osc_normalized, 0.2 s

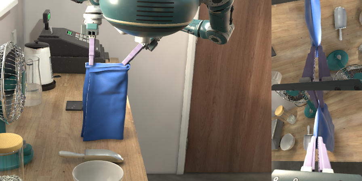R 264 38 295, -32 67 -67, 87 -7 -49, 5. L 272 161 292, -18 2 -98, -98 9 18, 6. Camera -1272 170 697, 94 -11 -31, -10 -99 5

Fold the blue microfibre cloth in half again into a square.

[0.148, -0.011, -0.042, -0.012, -0.235, 0.003, 0.99, 0.155, -0.011, -0.054, -0.009, -0.096, -0.003, 1.00]
